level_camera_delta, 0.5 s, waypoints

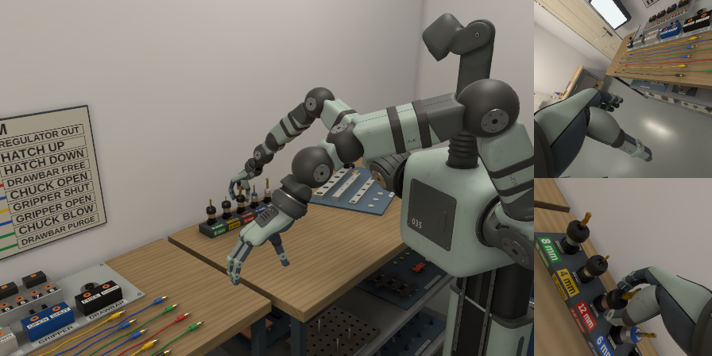R -112 630 1499, 0 100 0, -86 0 51, 41, tips 13 12 105, 20 66 105, 5 67 105, -9 34 55. L -24 423 689, 0 100 0, 93 0 37, 81, tips 13 10 103, 18 -89 104, 3 -89 105, -11 -90 102. Base. Camera 1579, -1 35 94, 100 3 0

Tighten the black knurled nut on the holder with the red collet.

R499502501500386501490t500505500i500495500m500495500r500500500 L500500500 B500500500
